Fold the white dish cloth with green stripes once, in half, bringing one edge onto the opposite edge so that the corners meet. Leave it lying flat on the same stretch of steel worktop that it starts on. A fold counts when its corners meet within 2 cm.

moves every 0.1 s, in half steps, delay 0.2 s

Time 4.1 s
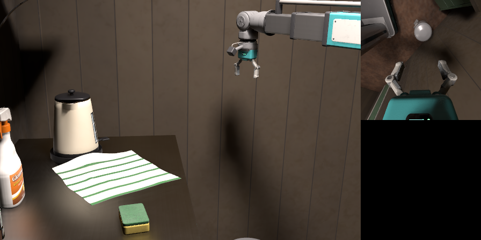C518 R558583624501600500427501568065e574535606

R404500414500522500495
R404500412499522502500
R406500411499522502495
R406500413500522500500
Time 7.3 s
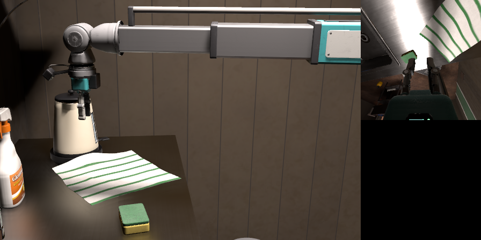C518 R438586514500600500516500599024e463537511

R500554500e500544500
R500556500e500544500
R500556500e500542500
R500556500e500542500
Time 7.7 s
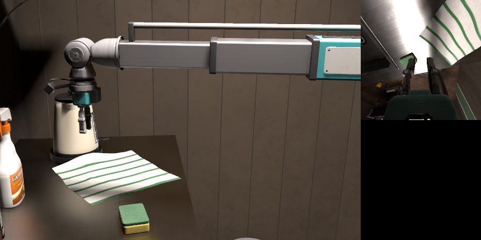C518 R438596514500600500516500599024e463546511

R500558500e500542500
R500558500e500544500
R500556500e500542500
R500556500e500544500
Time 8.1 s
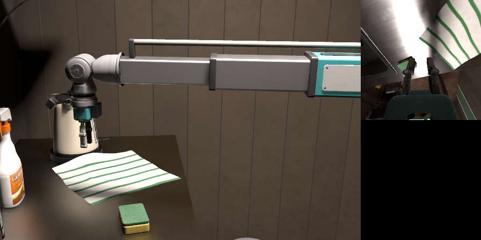C518 R438606514500600500516500599024e463556511

R500556500e500544500
R500556500e500544500
R500558500e500544500
R500556500e500542500
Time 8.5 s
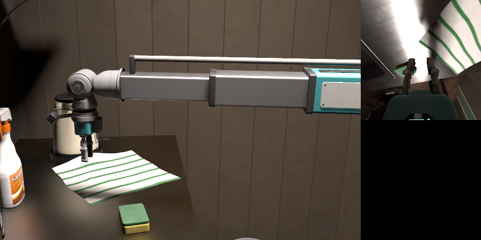C518 R438616514500600500516500599024e463566511

R500558500e500544500
R500558500e500544500
R500556500e500544500
R500556500e500544500
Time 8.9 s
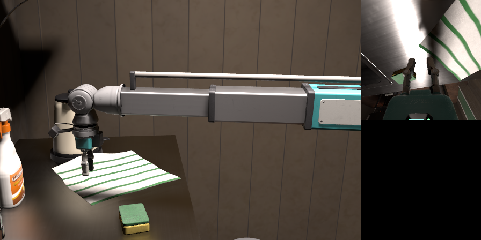C518 R438626514500600500516500599024e463576511

R500556500e500542500
R500554500e500542500
R500548500e500544500
R500538500e500538500
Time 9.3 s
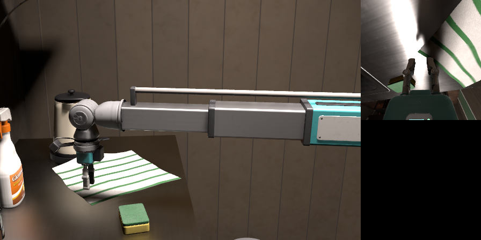C518 R438636514500600500516500599024e463586511

R500524500e500524500
hold
hold
hold
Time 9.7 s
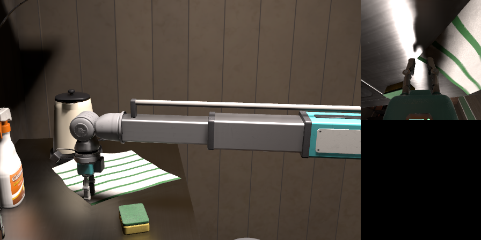C518 R438643514500600500516500599024e463594511

R500500500
hold
hold
R507500502
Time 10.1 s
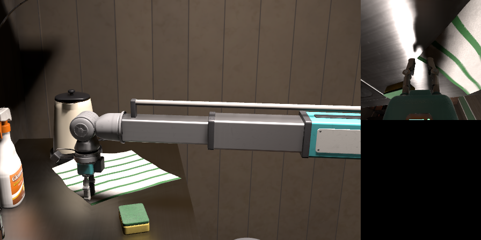C518 R438643514500600500516500599024e463594511

R514500507
R514500505
hold
hold
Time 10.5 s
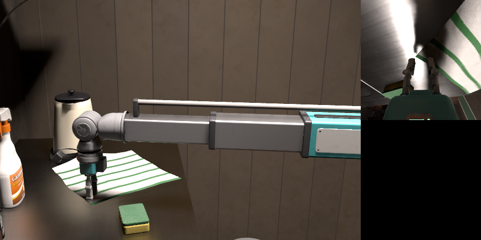C518 R440643515500600500516500599024e464594511

hold
hold
hold
R500502500
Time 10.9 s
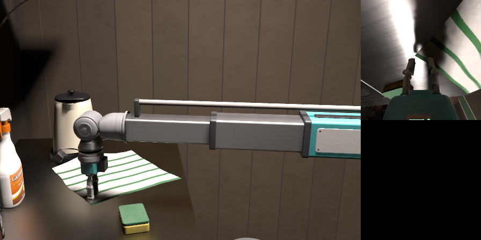C518 R440643515500600500516500599024e465594511

R500504500
R500504500
R500504500
R500506500
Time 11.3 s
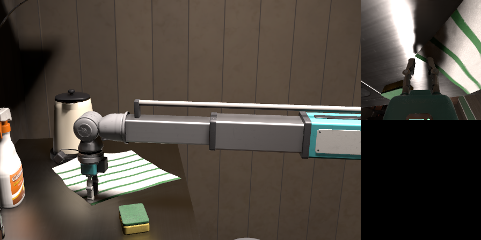C518 R440643515500600500516500599024e465594511

R500506500
R500508500
R500508500
R500508500
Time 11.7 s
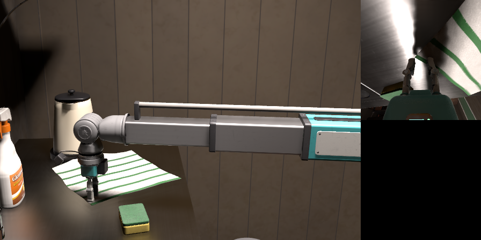C518 R440645515500600500516500599024e465596511

R500508500
R500510500
R500510500
R500510500
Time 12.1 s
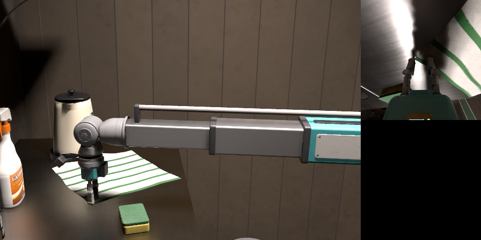C518 R440647515500600500516500599024e465598511

R500510500
R500500500e500498500
hold
hold
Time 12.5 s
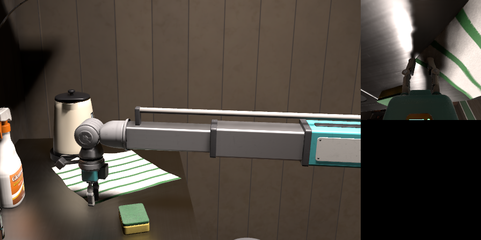C518 R440648515500600501516499599025e464600511

hold
hold
hold
R500500500498500501490
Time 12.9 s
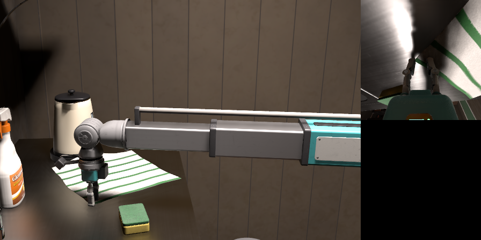C518 R440648515500600500516500599024e465599511

hold
R498500501498500501500
R498500499498500501491
R499500498498500501493
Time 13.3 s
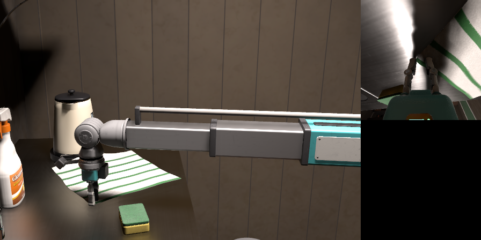C518 R440648515500600500516500599016e465599512

R500500500498500501494
hold
R498500501498500501500
hold
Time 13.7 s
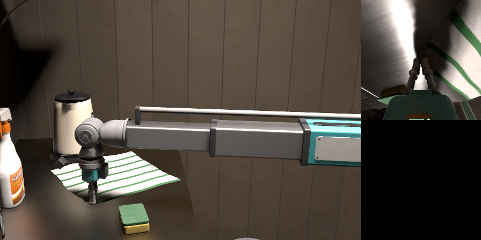C518 R440648515500600499516501599003e465599512

R500500500498500501500
R500500500496500501500
hold
R500500500492500500500
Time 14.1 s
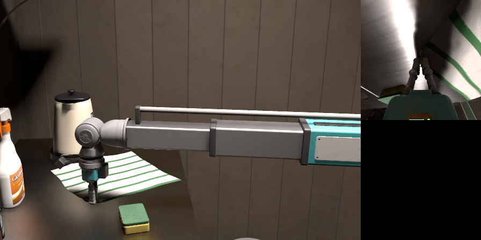C518 R440648515499600497516503599003e465599512

R501498502486500502500
R499496504478500504500
R501494496474500505500
R506490459474500505500
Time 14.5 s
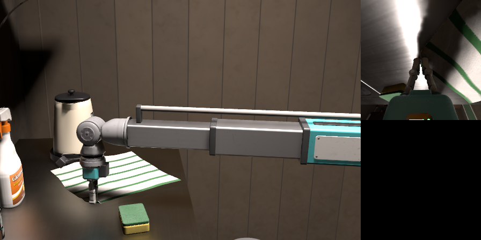C518 R440648515498599490516510598003e465599515

R512490428478500504500
R509490442482500503500
R504490476484500502500
R501494496488500501500
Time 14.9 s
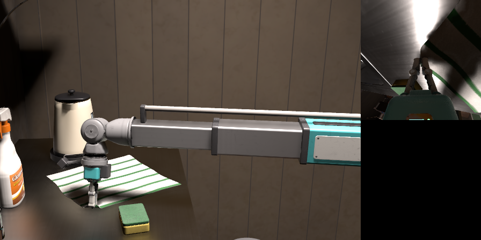C518 R442646505495596472515528595003e468599516

hold
hold
hold
hold
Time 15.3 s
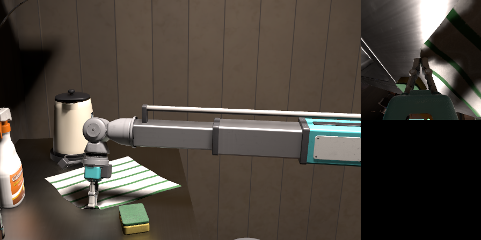C518 R442645504494594466515535593003e469599516

R499490504486500504500
R494478510472500505500
R491464519458500507500
R486452524448500508500
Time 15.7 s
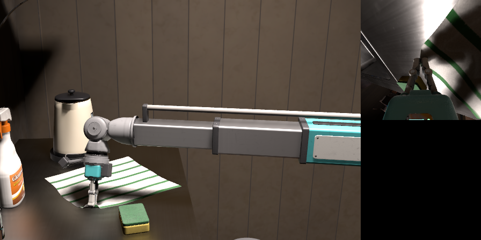C518 R442644504493591459514541590003e470599518

R480444532446500508500
R476436535444500509500
R472430541447500510500
R469428548451502509500
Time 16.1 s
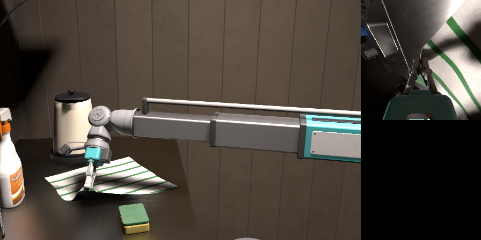C518 R438633510488570429511572569003e468599535

R473432555455502502500
R483438560457504495500
R500452560466510482500
R519470549475514467500
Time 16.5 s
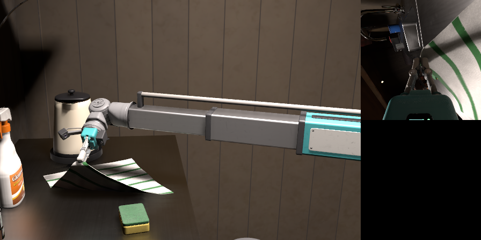C518 R432619521485540410509591539003e463599554

R539488523484516457500
R554502500493516450500
R564514485501516448500
R565522481506516451500
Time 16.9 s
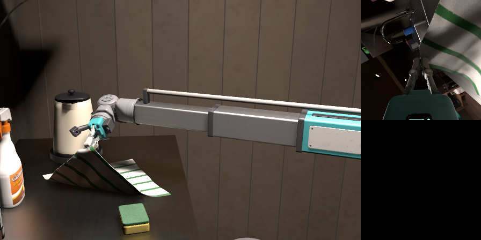C518 R438614529484530406536590523003e467599565

R554524479509514463500
R541520483508510475500
R520512490505504486500
hold
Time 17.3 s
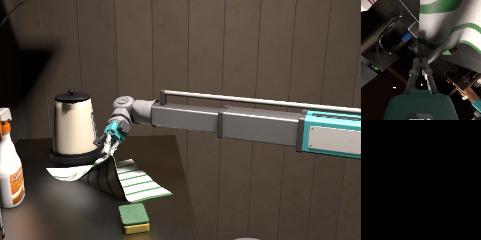C518 R451618525484539409566573520003e480599560

hold
hold
hold
hold
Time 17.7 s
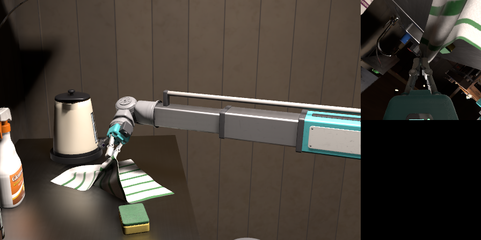C518 R452619524485541410569570520003e483599558

hold
hold
R520510499507508502500
R543518497514514505500
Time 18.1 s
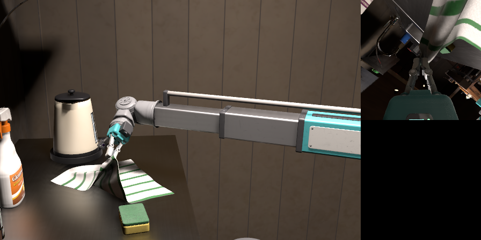C518 R452619524485541410569570520003e483599558

R564524498517516502500
R571532502521516492500
R574544505526514483500
R570552508531512477500
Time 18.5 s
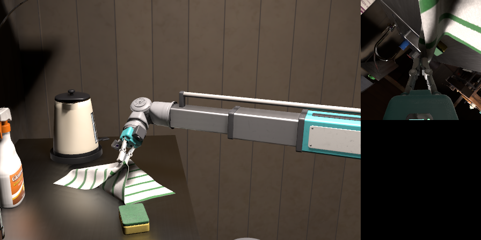C518 R462623524476550417570568521003e494599555

R568556513536512474500
R564552516537512476500
R554540515532508481500
R539528512524504487500
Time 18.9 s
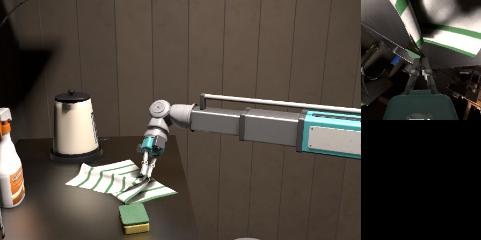C518 R478634526479572434583549527003e509599550

R520516507514502492500
hold
hold
hold
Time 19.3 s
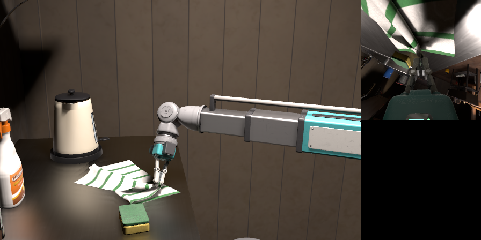C518 R485639528484583446587538531003e516599545

hold
hold
R507496504493510496500
R517490508487520489500
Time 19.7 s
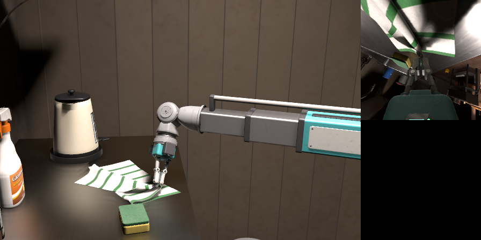C518 R485639528484583446587537531003e516599545

R528490511487528481500
R532494512487534474500
R532500512492536471500
R530508513500534469500
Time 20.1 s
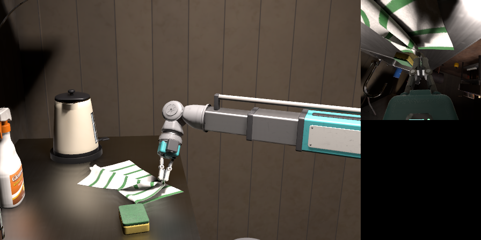C518 R489638530483580442595530513003e519599548

R527520509512530468500
R522526506523524471500
R518532504535516476500
R511530501541506483500
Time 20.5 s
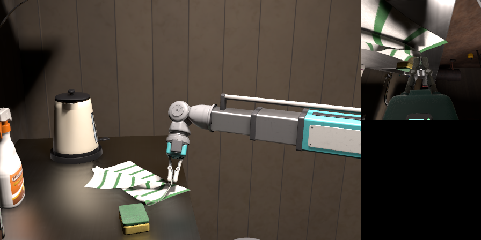C518 R496641533488585449599507489003e524599548

R506522498537502490500
R502514499528500495500
R502506499514500498500
hold
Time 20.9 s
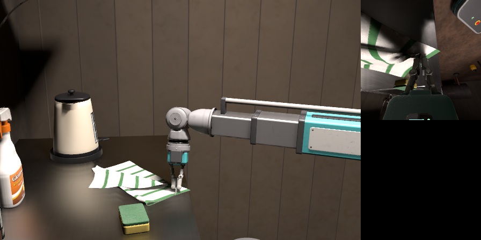C518 R498646533496597474599500485003e523599538

hold
hold
R498496501492488502500
R496492501483474505500
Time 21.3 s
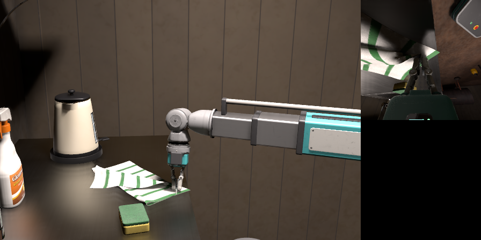C518 R498647533496597478599500485003e523599535

R490486501473466507500
R485478500466462511500
R481472499461460517500
R477466498460462521500
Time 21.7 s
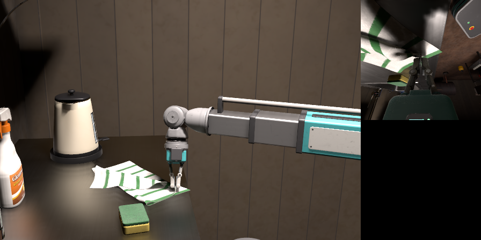C518 R496644533498593463600504504003e521599540

R469460492459468525500
R461452486457472526500
R448448475458478528500
R435446466460484529500
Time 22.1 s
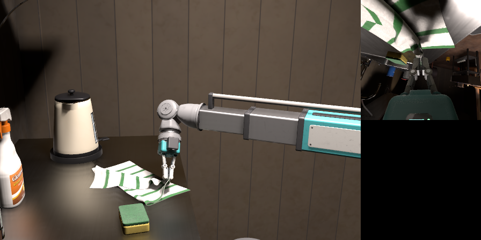C518 R490636532497577436593526526003e515599551

R427448459464486526500
R423454460469488525500
R420460463475490521500
R419466462478492518500
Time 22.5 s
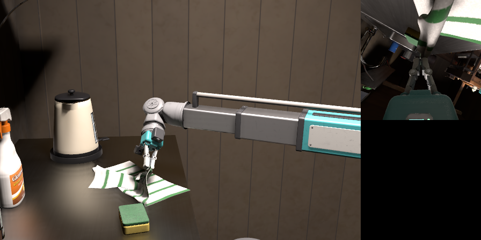C518 R476626524493555416581551527003e504599555

R420476457485492514500
R423488452492490510500
R439496456498490507500
R459500470501492502500
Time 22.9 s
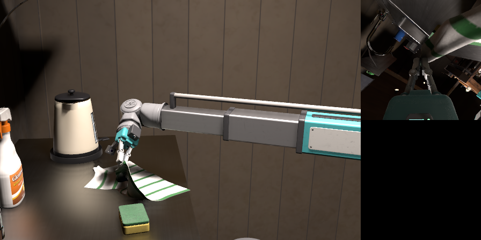C518 R459620516494542410572565525002e487599552

R481500484
R495500495
hold
hold
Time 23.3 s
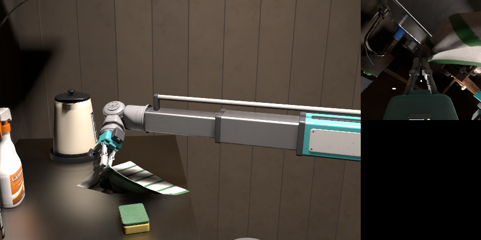C518 R451620510497542409570566529003e476599546

hold
hold
hold
R487500489
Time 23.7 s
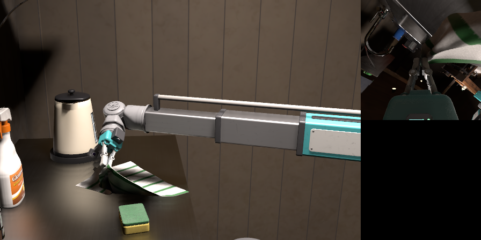C518 R451620510497542409570566528003e476599546

R476498480
R477496477496500501500
R488490487494500500500
R511488511493502498500
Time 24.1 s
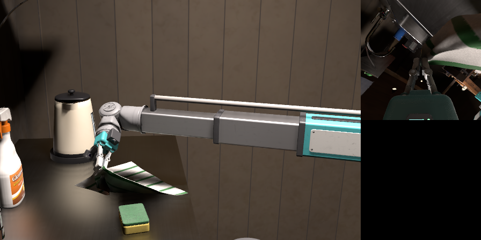C518 R448619507497542409570566528003e473599544

R534490534493502498500
R545490544493504498500
R542494542497506497500
R535500536499506498500
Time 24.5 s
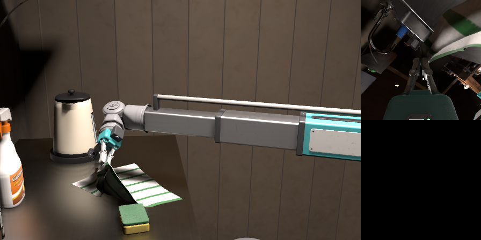C518 R452617511497537407571567524003e475599547

R524502527502506499500
R512502513
R503502503500502500500
R500500500
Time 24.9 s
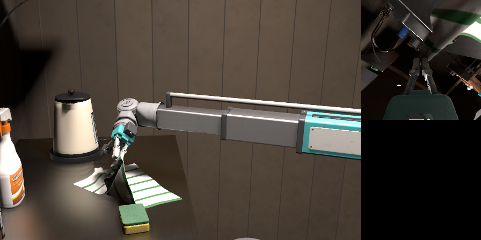C518 R458617518493537407573566520002e485599553

hold
R504502501501500502500
R518512506507506502500
R537520513514514505500
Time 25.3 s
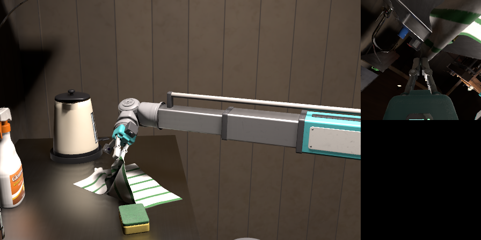C518 R458617518492537407573566520002e485599554

R559526517518518504500
R572532520522520498500
R576542519527518491500
R572546514529514484500
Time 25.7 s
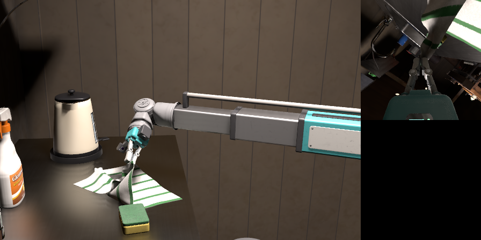C518 R468622521482547413573565520002e497599553

R556542510526510481500
R539532506520506482500
R519518503511502489500
hold
